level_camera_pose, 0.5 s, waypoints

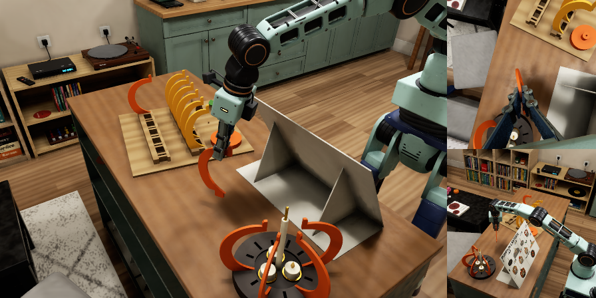R -7 504 700, -20 97 10, 45 0 89, 5. Base. Camera 716, 0 58 82, 100 0 0
R498626425480597510545500589005 B500500500

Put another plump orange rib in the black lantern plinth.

R498626425480597510545500589000 B500540501
